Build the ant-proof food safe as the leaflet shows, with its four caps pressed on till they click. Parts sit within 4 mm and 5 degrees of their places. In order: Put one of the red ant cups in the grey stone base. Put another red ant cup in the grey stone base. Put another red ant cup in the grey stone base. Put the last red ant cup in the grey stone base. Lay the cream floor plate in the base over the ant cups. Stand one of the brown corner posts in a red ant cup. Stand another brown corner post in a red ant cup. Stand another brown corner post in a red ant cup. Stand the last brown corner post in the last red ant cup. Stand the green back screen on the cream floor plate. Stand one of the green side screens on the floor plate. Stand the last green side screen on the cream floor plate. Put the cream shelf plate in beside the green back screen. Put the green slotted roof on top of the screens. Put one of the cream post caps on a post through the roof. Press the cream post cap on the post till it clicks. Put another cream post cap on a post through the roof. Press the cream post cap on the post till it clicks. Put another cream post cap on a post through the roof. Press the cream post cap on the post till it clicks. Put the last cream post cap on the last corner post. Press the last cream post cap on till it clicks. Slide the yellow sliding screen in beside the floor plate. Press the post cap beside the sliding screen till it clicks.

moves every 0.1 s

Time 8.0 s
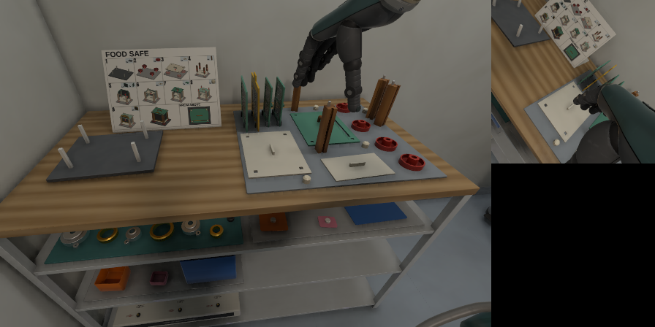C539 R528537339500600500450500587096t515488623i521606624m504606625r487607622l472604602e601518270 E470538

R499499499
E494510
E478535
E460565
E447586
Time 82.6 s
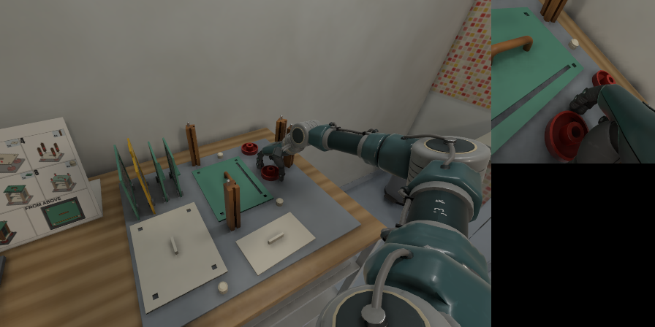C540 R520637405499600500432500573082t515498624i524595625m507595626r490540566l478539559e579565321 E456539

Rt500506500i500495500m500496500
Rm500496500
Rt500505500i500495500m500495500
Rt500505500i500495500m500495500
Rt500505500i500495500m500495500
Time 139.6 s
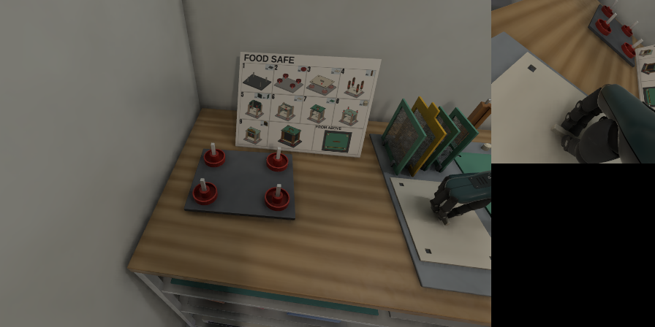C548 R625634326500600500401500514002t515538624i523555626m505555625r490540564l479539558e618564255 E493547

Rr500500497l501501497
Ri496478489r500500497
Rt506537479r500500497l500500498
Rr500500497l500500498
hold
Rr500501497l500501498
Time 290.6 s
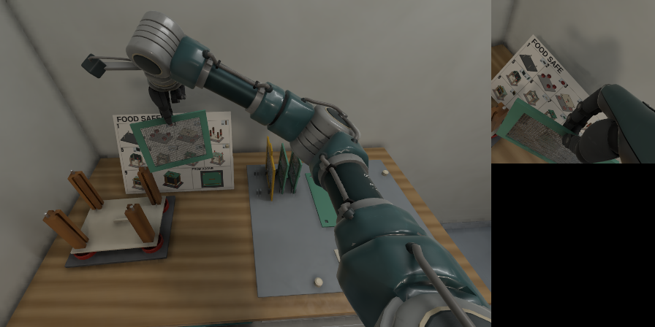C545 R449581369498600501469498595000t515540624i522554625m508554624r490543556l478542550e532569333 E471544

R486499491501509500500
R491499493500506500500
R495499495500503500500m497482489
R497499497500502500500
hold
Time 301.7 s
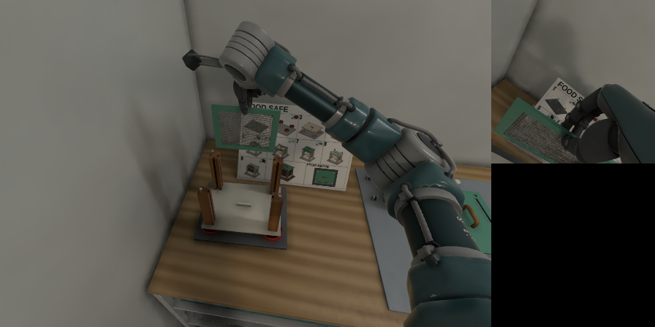C547 R497585378500599511511489599001t515538624i524553625m505554624r490543556l478542550e563572314 E493546

R498499499500502500500
Rm499493497
R499499499500502500500
hold
R499499498500502501500
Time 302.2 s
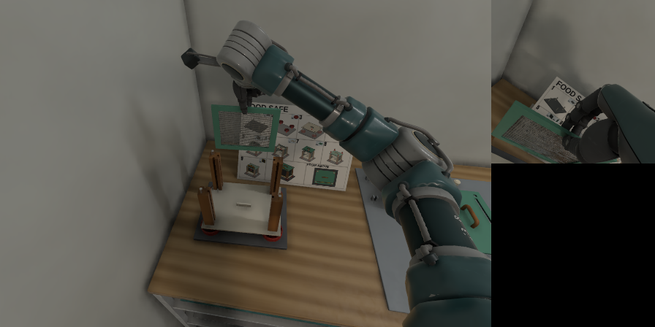C547 R497585378500599511514489598001t514538624i524553625m506554625r490543556l478542550e562572314 E493546

R499498498
R499498499
R499498500500501500500
R499499500500502500500
R499499499501502500500
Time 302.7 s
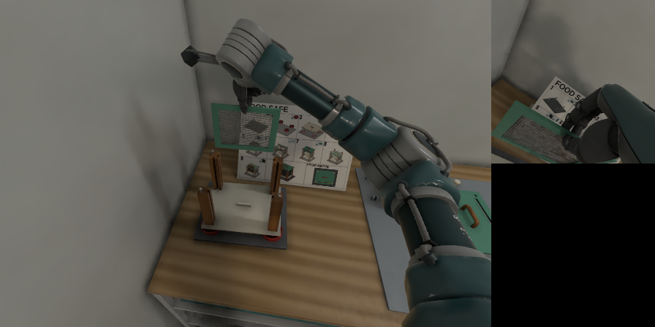C547 R497585379500599511516489598001t514538624i524553625m506554625r490543556l478542550e562572314 E493546

R499499498501502500500
R499500498
R498500498500502501500
hold
R499499499500502500500
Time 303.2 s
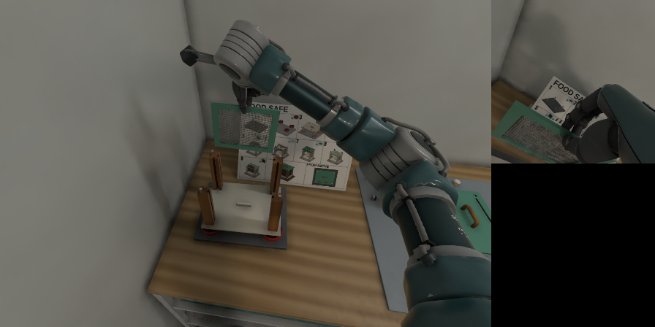C547 R497585379499599512520489597001t514538624i524553625m506554625r490543556l478542550e561572315 E493546

hold
R499499499500501500500
hold
hold
hold
R499500498499499500500
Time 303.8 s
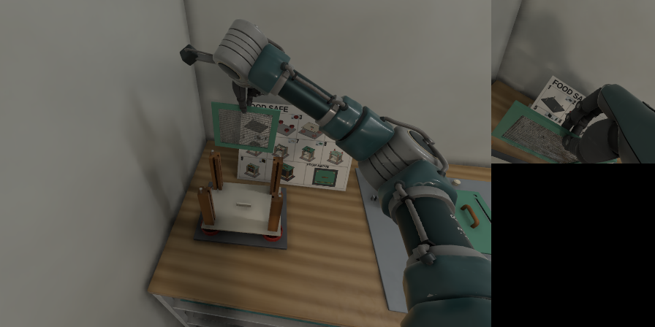C547 R497585379499599512521489597001t514538624i524553625m506554625r490543556l478542550e561572315 E493546

R499500498498499499500
hold
R498500498499500499500
R498500498499499499500
hold
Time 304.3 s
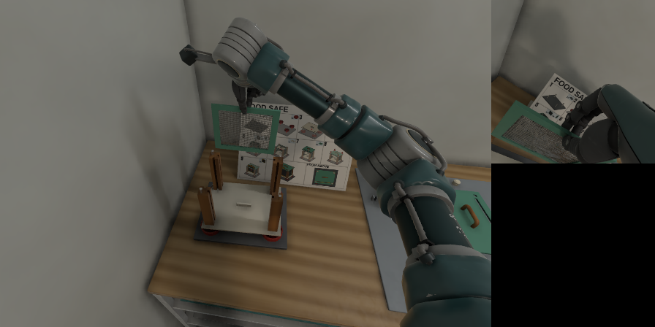C547 R497585379501600509519491598001t514538624i524553625m506554625r490543556l478542550e560572315 E493546

R499499498499499500500
hold
R499499498499500499500
R499499498499500499500t502516494
R499499498498499499500
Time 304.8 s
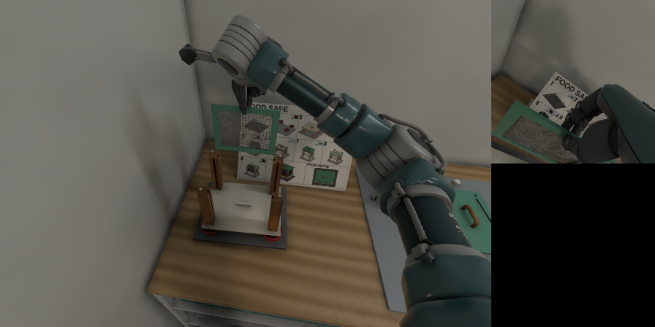C547 R497585378501600507519493598001t514538624i524553625m506554625r490543556l478542550e560571315 E493546

R499500498
R499500498499499499500
R499501498e501496500
R499500498499500499500
R500501498
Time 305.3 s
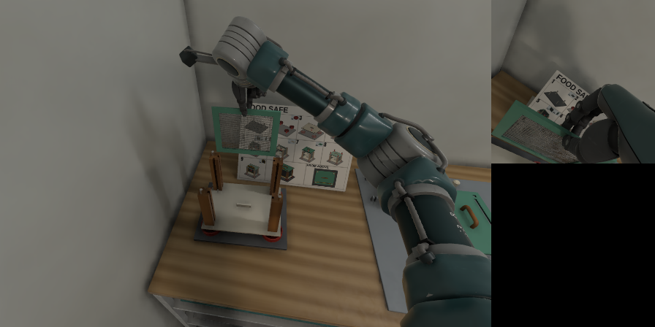C547 R497586378502600505518495598001t514538624i524553625m506554625r490543556l478542550e560571315 E493546

R500503498
R500504499
R499504499
R498504499
R498503499
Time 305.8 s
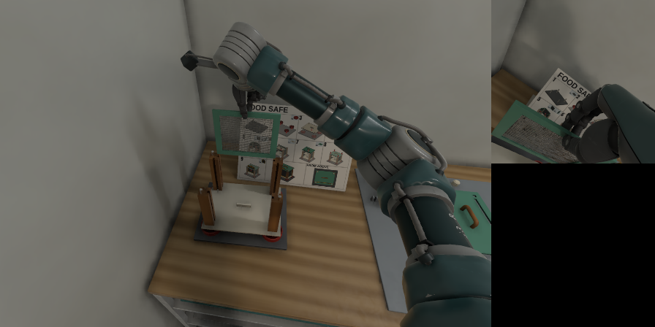C547 R497589378502600504518495598001t514538624i524553625m506554625r490543556l478542550e560572315 E493546

hold
R499500498
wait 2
R499500498
R499501498500499500500
R499501497
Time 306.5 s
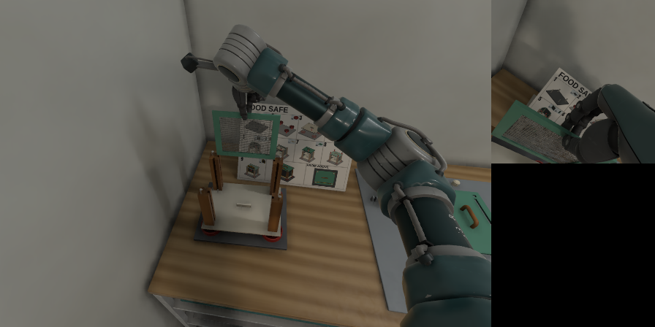C547 R497589378502600504517495598001t514538624i524553625m506554625r490543556l478542550e560572315 E493546

R499501497
R499502498
R499503499
hold
hold
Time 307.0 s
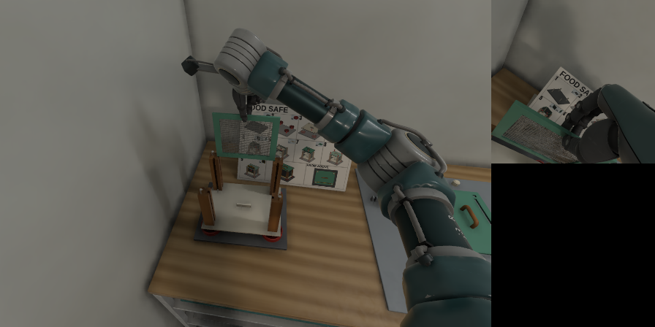C547 R497591378502600504517495598001t514538624i524553625m506554625r490543556l478542550e561573315 E493546

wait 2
R499500499
R499501499
R499502499
hold
R499502498
R499502498
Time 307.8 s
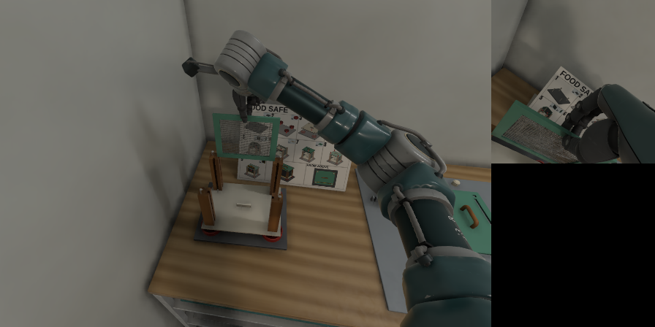C547 R497592378502600504517495598001t514538624i524553625m506554625r490543556l478542550e561574314 E493546

R498503498
hold
hold
hold
R499501498
R499503498
